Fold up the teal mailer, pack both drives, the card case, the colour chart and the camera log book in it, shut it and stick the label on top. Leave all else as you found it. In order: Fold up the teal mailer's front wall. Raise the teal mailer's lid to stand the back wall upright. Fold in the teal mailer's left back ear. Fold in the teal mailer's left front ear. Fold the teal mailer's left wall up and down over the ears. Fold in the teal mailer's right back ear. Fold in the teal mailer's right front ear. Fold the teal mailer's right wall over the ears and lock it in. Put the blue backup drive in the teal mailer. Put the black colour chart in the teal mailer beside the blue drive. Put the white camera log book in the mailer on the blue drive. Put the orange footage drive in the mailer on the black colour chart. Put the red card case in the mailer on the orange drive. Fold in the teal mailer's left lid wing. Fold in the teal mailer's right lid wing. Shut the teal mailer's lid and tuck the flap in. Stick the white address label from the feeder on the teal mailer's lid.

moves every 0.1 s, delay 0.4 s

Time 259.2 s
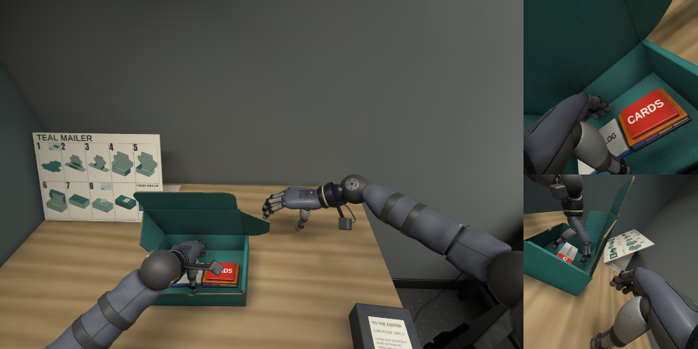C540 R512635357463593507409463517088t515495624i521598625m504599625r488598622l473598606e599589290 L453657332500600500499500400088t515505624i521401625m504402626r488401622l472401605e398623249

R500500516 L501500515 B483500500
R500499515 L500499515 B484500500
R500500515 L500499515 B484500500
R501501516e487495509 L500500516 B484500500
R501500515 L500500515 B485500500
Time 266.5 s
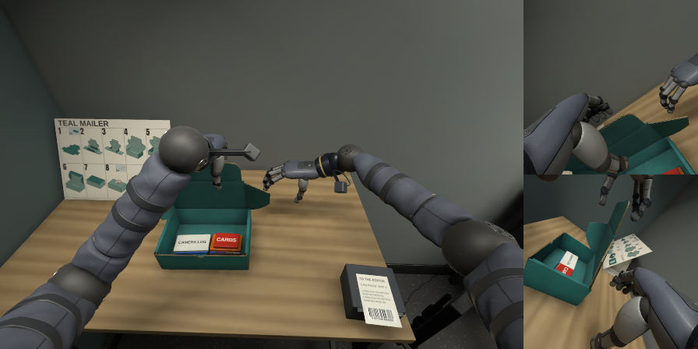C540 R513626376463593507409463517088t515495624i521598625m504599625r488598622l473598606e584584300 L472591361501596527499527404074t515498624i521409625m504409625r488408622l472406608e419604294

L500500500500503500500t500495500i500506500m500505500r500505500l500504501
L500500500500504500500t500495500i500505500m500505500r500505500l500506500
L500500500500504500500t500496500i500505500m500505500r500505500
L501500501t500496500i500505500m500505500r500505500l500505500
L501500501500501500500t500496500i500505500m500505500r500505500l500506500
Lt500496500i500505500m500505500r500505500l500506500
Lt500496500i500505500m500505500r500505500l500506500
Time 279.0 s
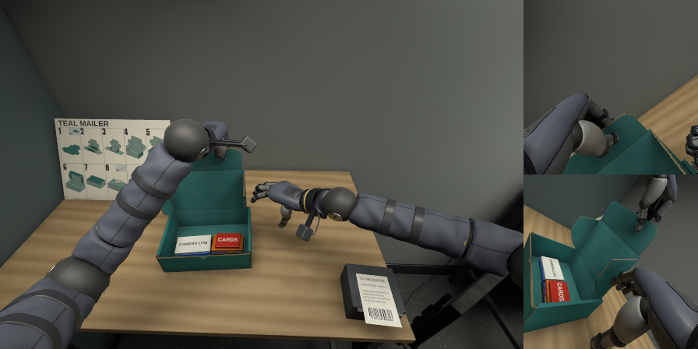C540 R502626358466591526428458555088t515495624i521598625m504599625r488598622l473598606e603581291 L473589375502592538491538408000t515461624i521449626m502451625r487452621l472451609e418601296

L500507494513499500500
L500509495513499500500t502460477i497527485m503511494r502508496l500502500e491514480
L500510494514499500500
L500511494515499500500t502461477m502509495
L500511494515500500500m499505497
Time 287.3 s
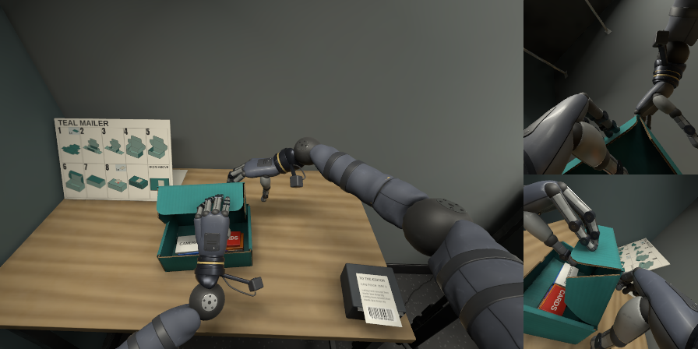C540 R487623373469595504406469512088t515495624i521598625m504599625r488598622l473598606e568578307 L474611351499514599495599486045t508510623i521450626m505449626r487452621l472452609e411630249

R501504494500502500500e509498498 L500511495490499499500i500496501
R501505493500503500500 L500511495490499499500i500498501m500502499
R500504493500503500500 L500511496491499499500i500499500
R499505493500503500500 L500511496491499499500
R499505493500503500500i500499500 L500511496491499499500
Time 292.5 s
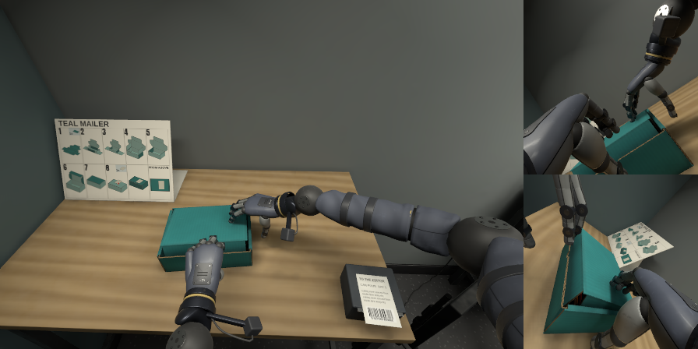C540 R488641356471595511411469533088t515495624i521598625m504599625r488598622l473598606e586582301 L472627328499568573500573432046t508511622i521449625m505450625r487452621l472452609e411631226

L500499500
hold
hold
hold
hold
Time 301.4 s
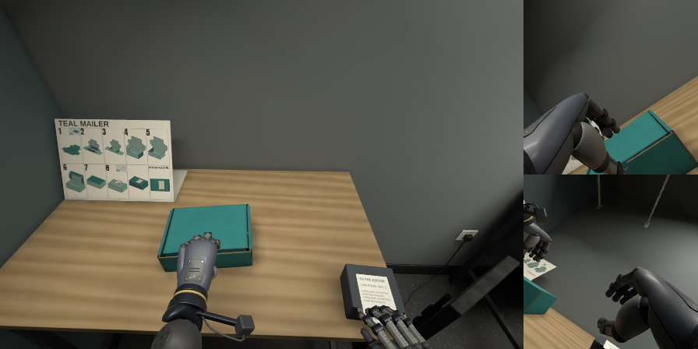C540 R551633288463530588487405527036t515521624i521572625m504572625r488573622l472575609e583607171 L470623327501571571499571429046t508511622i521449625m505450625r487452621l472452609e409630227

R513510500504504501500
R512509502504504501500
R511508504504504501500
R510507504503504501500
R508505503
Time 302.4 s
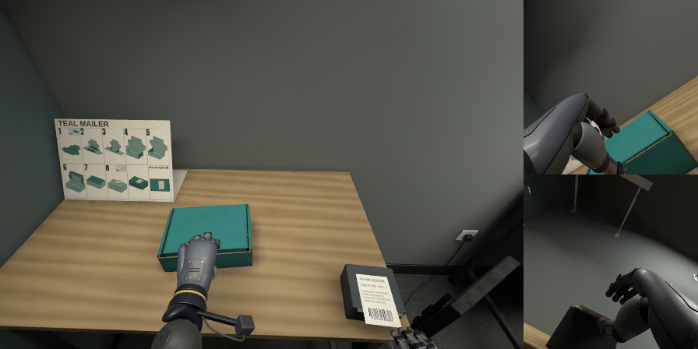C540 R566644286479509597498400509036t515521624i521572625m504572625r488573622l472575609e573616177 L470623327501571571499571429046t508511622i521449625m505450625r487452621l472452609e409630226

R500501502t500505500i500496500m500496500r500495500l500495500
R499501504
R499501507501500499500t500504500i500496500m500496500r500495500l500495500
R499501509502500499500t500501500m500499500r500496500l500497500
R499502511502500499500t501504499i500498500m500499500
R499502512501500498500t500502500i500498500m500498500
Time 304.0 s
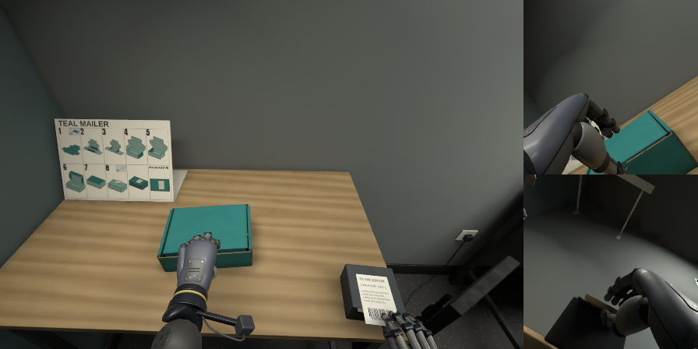C540 R566645295480506598494400504015t516534623i521563625m504565625r488566621l472568609e574622185 L470623327501571571499571429046t508511622i521449625m505450625r487452621l472452609e409630226

R500500500501500499500t500507499i500495500m500494499r500495500l500494500
Rt500506500i500494500m500494500r500495500l501494500
R500500500500500500500i500495500m500494500r500495500l501494500
Rt500504500i500494500m500495500r500495500l500494500
Rt500505500i500494500m500495500r500495500l500495500
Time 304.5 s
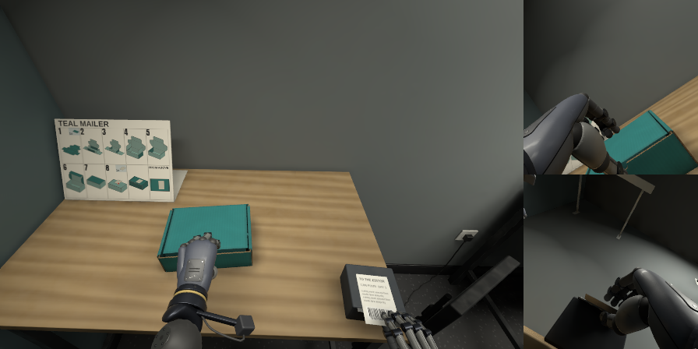C540 R567645295480506598494400504014t515533625i521563626m504561626r488562622l472563609e574622185 L470623327501571571499571429046t508511622i521449625m505450625r487452621l472452609e409630226

Rt500503500i500494500r500495500
Rt501507498i500497499m500498499r500494500l500497500
Rt503523489i499489494m500494496r500495500l500496500
Rt505538479i498482490m501490494
Rt506542473i498477487m501488493r501493497
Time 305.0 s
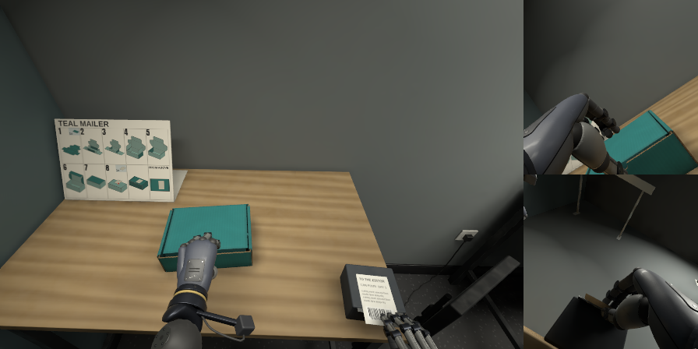C540 R567645295480505598494400504000t515539625i521555626m504553626r488555622l472555610e574622186 L470623327501571571499571429046t508511622i521449625m505450625r487452621l472452609e409630226

Rt506540475r501492496
Rm501487493e506498500
Ri498476487m502488493e519495502
Re529492504
Re532491506
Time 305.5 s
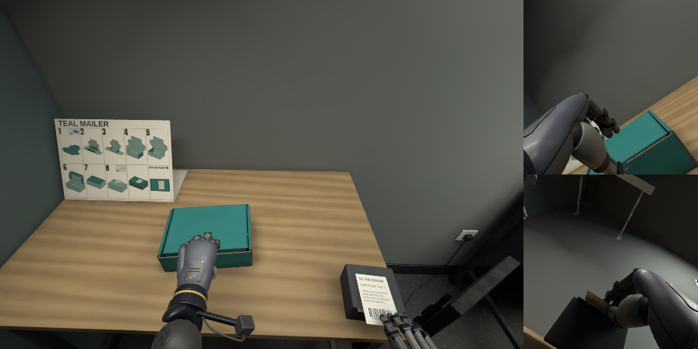C540 R567645295480505598494400504000t516543624i522553625m504552625r488550622l472550610e574622186 L470623327501571571499571429046t508511622i521449625m505450625r487452621l472452609e409630226

Re532491509
Re531490511
Re530490513
Re529491515
Re527491517
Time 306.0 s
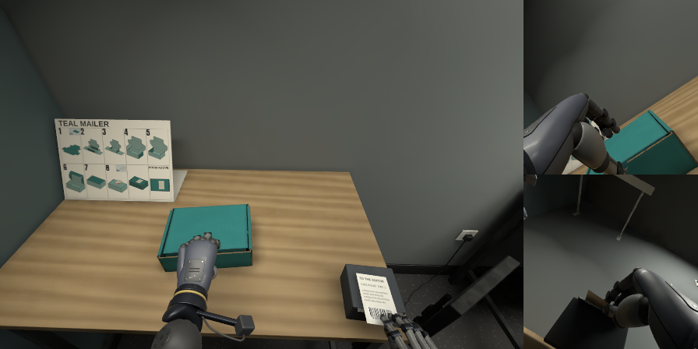C540 R566645295480505598494400504000t515543624i521553625m502551625r487549622l472550610e584620187 L470623327501571571499571429046t508511622i521449625m505450625r487452621l472452609e409630227

Re526490519
Rt505539475e524490521
Re522491522
Re520492523
Re519492523
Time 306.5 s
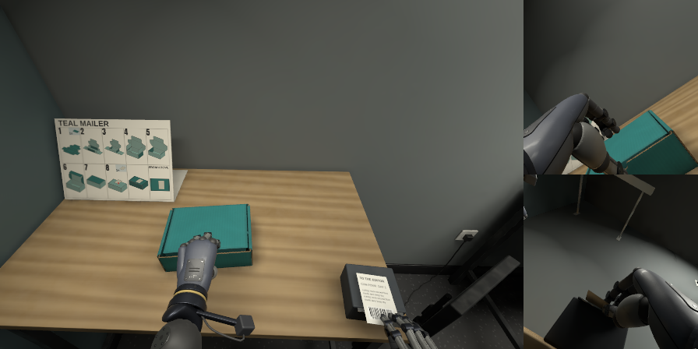C540 R567645295480505598494400504000t515543624i521553625m502551625r487549622l472550610e600614195 L470623327501571571499571429046t508511622i521449625m505450625r487452621l472452609e409630227

Re517492524
Re514493524
Re512493524
Rt504539475m503488493r502493496e511494524
R500500500e509495521 Lt505480503i501485502m500481501r499480501l497489502
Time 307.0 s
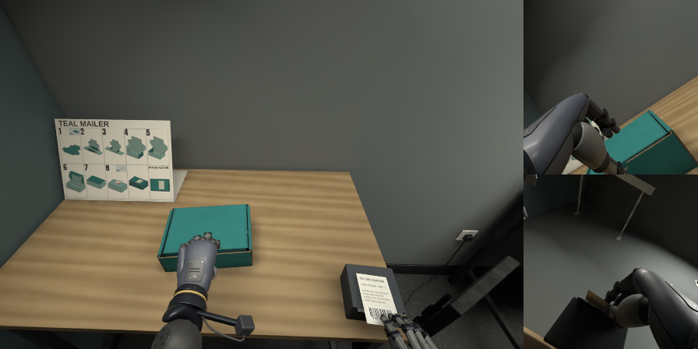C540 R567645295480505598494400504000t515543624i521553625m502551625r487549622l472550610e612610207 L470624327501571571499571429046t508511622i521449625m505450625r487452621l472452609e409630227

R499498499 L499499501499501500500t507472502i500477501m499475501r500471502l500470501
R498496498t503539475m498489494 L497497502499502500500i500479500m500479500r501475501
R498492498 L493496502498503500500i500486498m500489499r502488499
R499490498 L490496503497505500500i500494499l502493498
R499489498 L488495504496506501500
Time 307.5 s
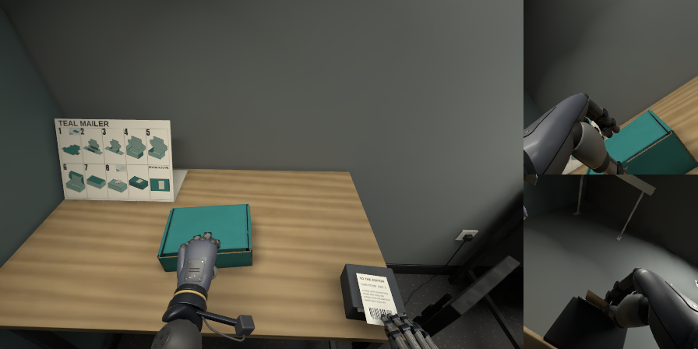C540 R567645295480505598493400504000t516543624i521553625m507551625r488549622l472550610e618606219 L470623327501571571499571429046t509507624i521447626m504446625r486448621l471450609e409630227

R498489499 L488494505495507501500
R496488500 L487493506495507501500
R494487501 L486493507495508500500
R490485502499500500500 L485493507494509500500
R487484503499499500500 L485493507494509501500
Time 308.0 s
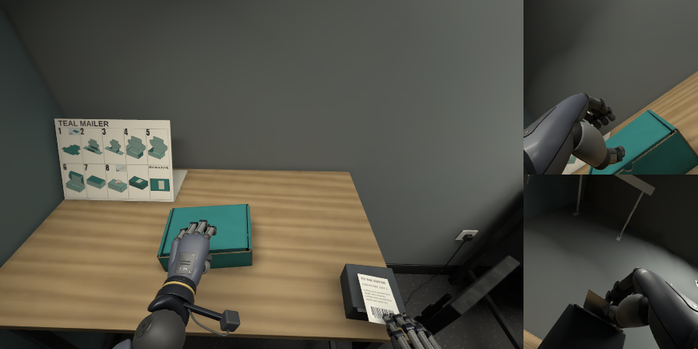C540 R566641294480505598494400504000t515544624i521554625m504551625r488547621l472550610e620603219 L466622328505574567494568427044t515483624i521424625m504424625r488424621l472421609e400626230

R485485504499499499500 L486495508494509501500
R484486505498499499500 L488498508495509501500
R483488505498499500500e501499505 L489499509495509502500
R482489505498499500500 L490499511494510502500
R480491506498499500500 L490499513494512503500
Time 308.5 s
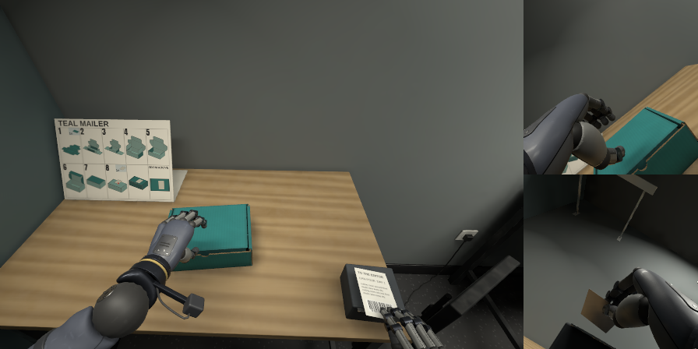C540 R562634295479507598494400505000t516544624i521554625m504551625r488547621l472550610e623600219 L459618331514580558481560422044t515483624i521424626m504424625r488424621l472421609e384613239

R478493508498499500500 L489499514493513503500
R477492509498498500500 L488499515493513504500
R476492510498498499500 L488500516493513504500
R473493511497498499500 L488500516493514504500
R471494513497498500500 L489499516493514505500
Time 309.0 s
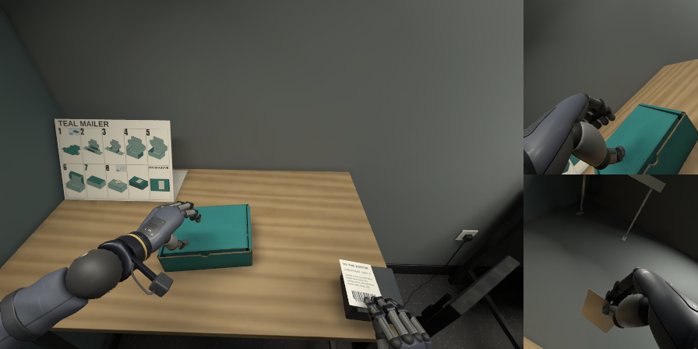C540 R552628298478510597493401509000t516544624i521554625m504551625r488547621l472550610e622601220 L454618336520587546464550421044t515483624i521424626m504424625r488424621l472421609e371595246

R470494514497498500500 L490499517493514505500
R469494514497498499500 L492499517493514505500
R468494515497498499500 L494499517494514505500
R468494515497498500500t502538476r501495498e480520511 L495499515495513504500
R467495517497498500500 L497499513496512504500
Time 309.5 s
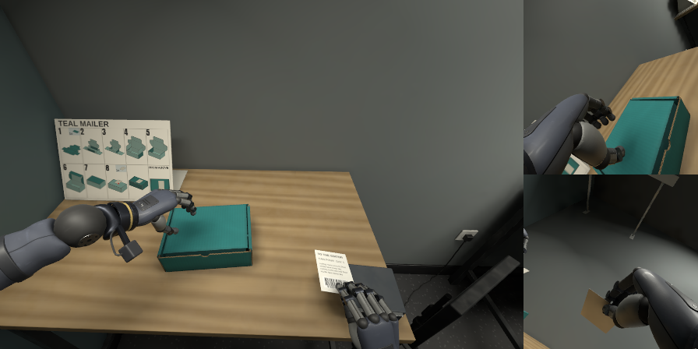C540 R538624303475515596492401513000t516544624i521554625m504551625r488547621l472550610e617608222 L447618344522593529441536428044t515483624i521424626m504424625r488424621l472421609e367579256

R467496517497498499500 L499499513497511504500
R468497517497499499500 L500500512497510504500
R468498517496499499500 L501501511498510504500
R468500518496498499500e473516515 L502503511498510505500
R468501521497498500500 L503504512498509505500
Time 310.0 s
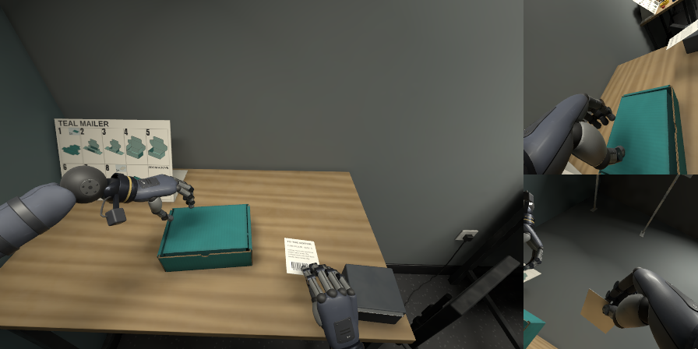C540 R521622312473520594491402518000t515544624i521554625m504551625r488547621l472550610e607619227 L444618352519597514423523441044t515483624i521424626m504424625r488424621l472421609e371580267

R467503525497498500500 L503504513498509504500
R466503527496498499500 L503505513498510504500
R466503527496498499500 L503505512499509504500
R468503526496498499500e469507522 L504505511499509504500
R470503525496498499500 L504505511499508505500
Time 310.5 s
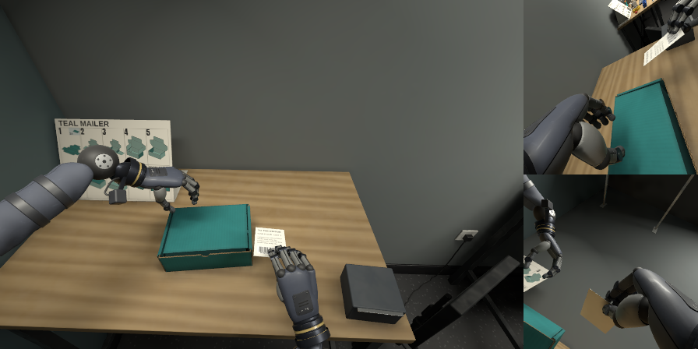C540 R503621322471526592489404524000t515544624i521554625m504551625r488547621l472550610e591629234 L444619359513599506411514456044t515483624i521424626m504424625r488424621l472421609e379582278

R471504524497498500500e473501523 L504506510499508504500
R473505522497498500500e476499524 L503505509499507503500
R474505519497499499500 L502505508499506503500
R477505513497499499500 L502504507500505503500
R480504509 L502503505500504502500
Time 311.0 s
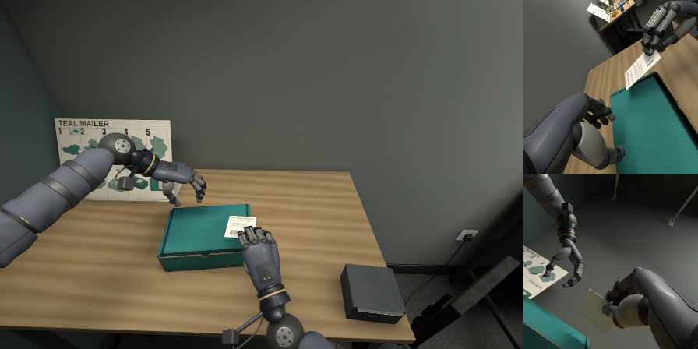C540 R485623336468533589486406530000t515544624i521554625m504551624r488547621l472550610e573634245 L446622365506600502404506472044t515483624i521424626m504424625r488424621l472421609e388582288

R483505507499499500500 L502502503500503502500
R484505507498499500500
R486506506 L501500501
R488504505
R491503503499499500500 L500500500
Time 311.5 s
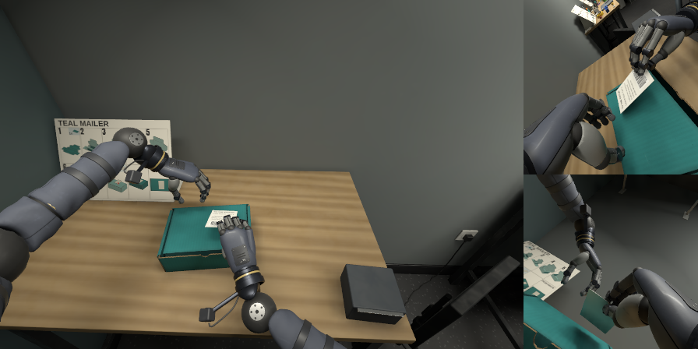C540 R472626345466537586485407534000t515544623i521554625m504551624r488547621l472550610e561633254 L447624369501600500402501482044t515483624i521424626m504424625r488424621l472421609e395581294

R495502502
Re500498504
R500500500
hold
hold
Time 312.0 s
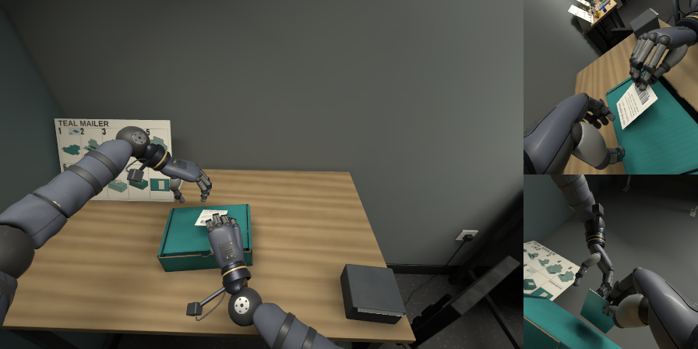C540 R464629348465539585485408536000t515544623i521554625m504551624r488547621l472550610e554633257 L447624370500600500401500483044t515483624i521424626m504424625r488424621l472421609e396581295

R500500500501500499500 L502501500
R501501499501499499500 L505502501
R501502499502498498500 L508504502
R501503500503497498500 L511506503
R501504500503497498500t501538476i498475486m501490495r501494497 L512508503500499500500
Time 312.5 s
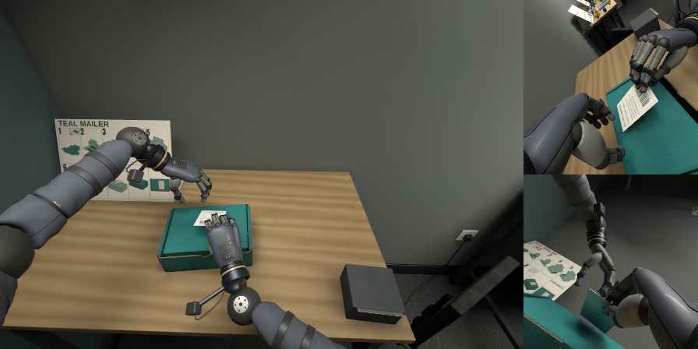C540 R464629349465539585484408536000t515544623i521554625m504551624r488547621l472550610e554632258 L447625370500600500401500483044t515483624i521424626m504424625r488424621l472421609e396581295

R502504499504497498500 L513509503
R501504499504498498500 L513509503
R501504500503498499500 L513509503e508500505
R500504500503499500500 L512508502500499500500
R500505500503500500500 L509507502
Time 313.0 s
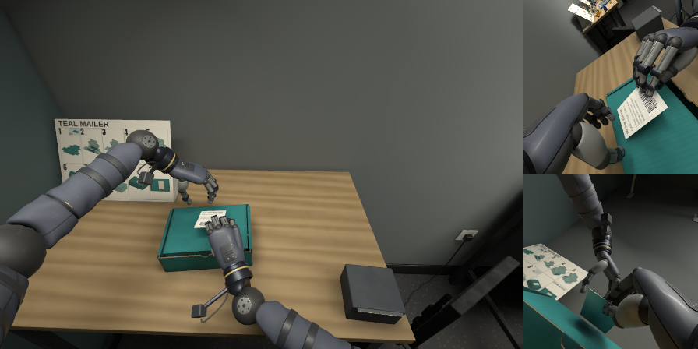C540 R464631348463537585480407531000t515544624i521554625m505551625r488547621l472550610e557631260 L452628371500600500402500483044t515483624i521424626m504424625r488424621l472421609e399582297

R500504500503500500500 L507508501
R500504500503500500500 L505508501
R500504500502500500500 L504508501
R500503499501500500500 L503508500
R500501499 L503507500
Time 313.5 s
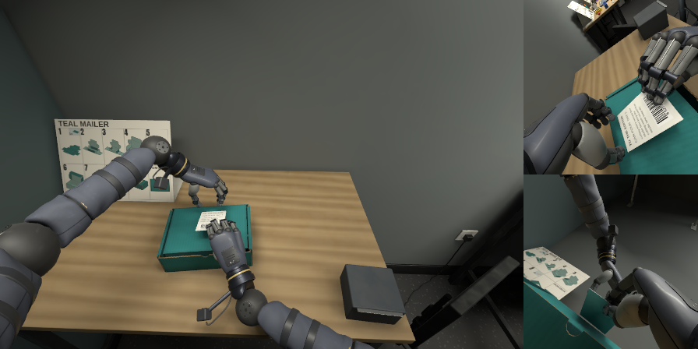C540 R464633348461532587478406525000t516544624i521554625m506551625r488547621l472550610e559630263 L458633372500600500402500482044t515483624i521424626m504424625r488424621l472421609e403583299

L503507500
L502505500
L501503500
hold
hold
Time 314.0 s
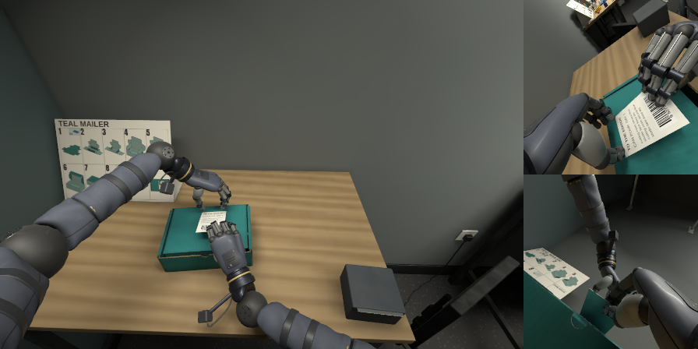C540 R464634348461529588478405522000t516544624i521554625m506551625r488547621l472550610e559630264 L460637373500600500402500482044t515483624i521424626m504424625r488424621l472421609e405585299

hold
L500501499
R500500500 L500502499
L500503498
L500503498
L500503499
hold
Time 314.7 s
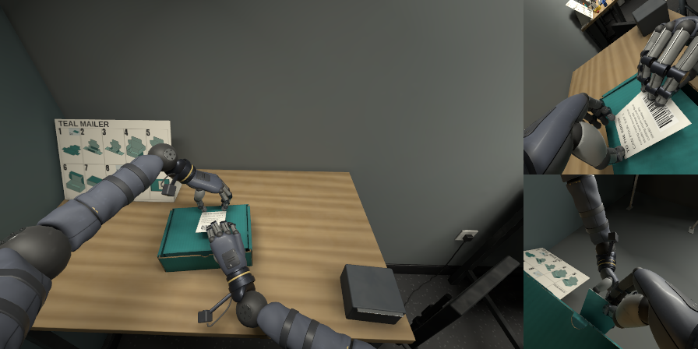C540 R464634348461529587478405522000t516544624i521554625m506551625r488547621l472550610e559630264 L460638373500600500402500482044t515483624i521424626m504424625r488424621l472421609e406586299

Lt501500500
L500502499
hold
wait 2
Lt501499500
hold
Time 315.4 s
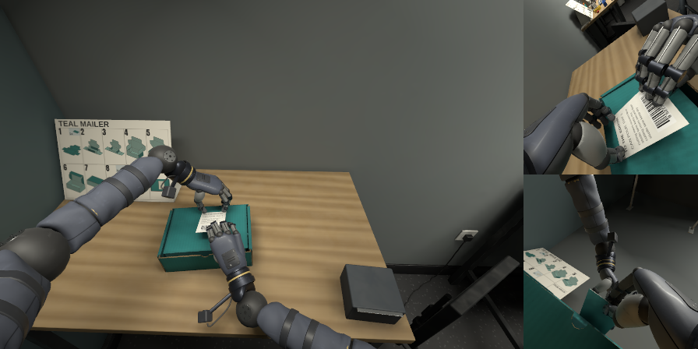C540 R464634348461529587478405522000t516544624i521553625m506551625r488547621l472550610e558630264 L460639372500600500402500482044t514483624i521424625m504424625r488424621l472421609e405587299

hold
Rt499521490i499487494m499494497r500497498 Lt502499500
Rt501500500i500499500m500499500r500499500
Rt500499500i500501500m500501500r500502500l500502500
Rt500498500i500503500m501503500r500503500l500503500
Rt499498499i500504500m501504500r500505500l500505500
Rt499492500i500508500m500508500r501508500l500512500
Rt499491500i500506500m499507500r500509500l500511500
Rt499492500i500503500r500509500 Li500500499
Rt500498500m498502500
Ri500499500
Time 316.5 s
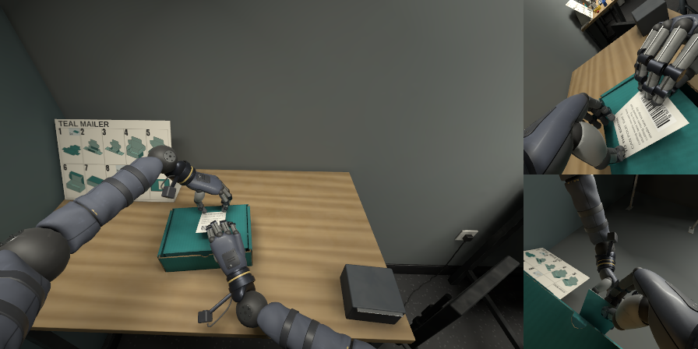C540 R464634348461529587478405522000t516540624i521557625m507554625r488550621l472553610e558630264 L460639372500600500402500482044t515483624i521424626m504424625r488424621l472421609e405587299

hold
Li500500501
R500501500
hold
R500501500
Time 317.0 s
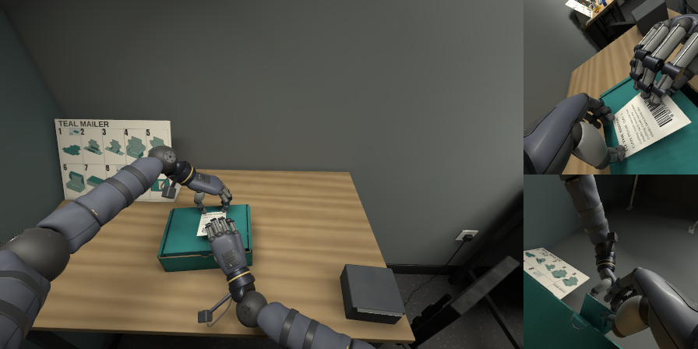C540 R464634348461529587478405522015t515531624i521562625m505561625r488561621l472564610e558630264 L460639372500600500402500482043t515482624i521424625m504424625r488424621l472421609e405587299

R500501499
R501501498 Lt500501500
R501501496
R501501495
R502501495 Lt499500500
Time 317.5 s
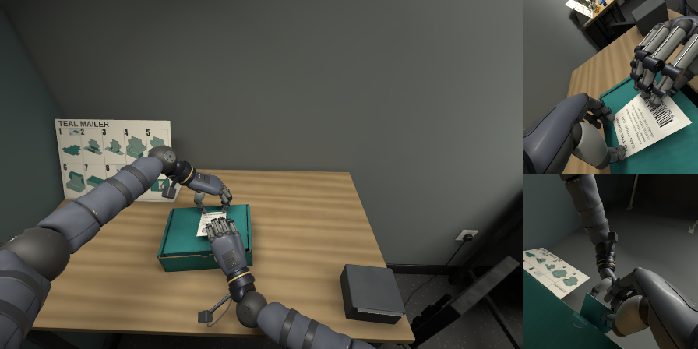C540 R464635348461529588478405522014t515532624i521561625m504561625r488561621l472564610e558630264 L460639372500600500402500482043t516482624i521424625m504424625r488424621l472421609e405587299

R502500496
R502500496
R502500494
R502499492
R502499492
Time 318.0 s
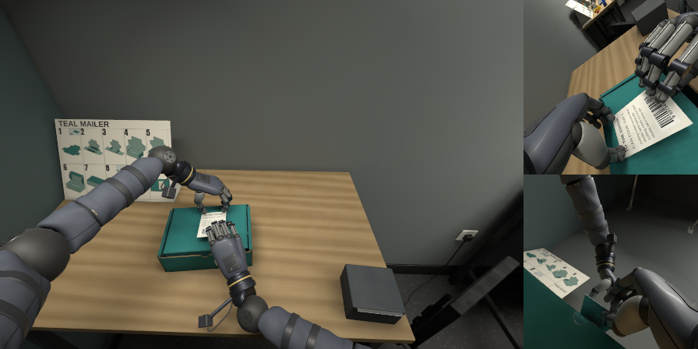C540 R465635346461529587478405522014t515532624i521561625m504561625r488561621l472564610e559630262 L460639372500600500402500482044t515483624i521424625m504424625r488424621l472421609e405587299

R503499492
R504499491
R504499491
R505498491
R506496490 L501500500
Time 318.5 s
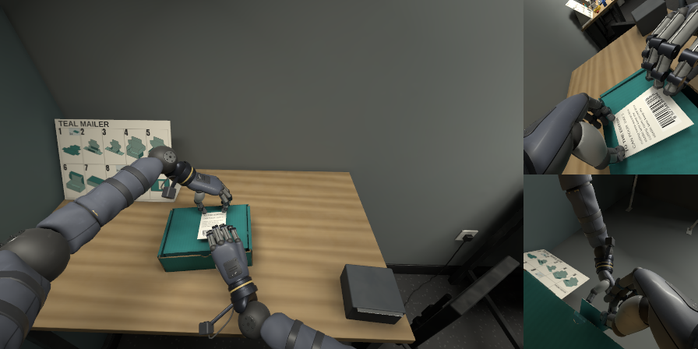C540 R466635342461529587478405522014t515532624i521561625m504561625r488561621l472564610e561631260 L460639372500600500402500482044t515483624i521424625m504424625r488424621l472421609e405587299

R507494489e511501495
R508494489 L500501500
R508494491
R506495493
R503496495 L500501500
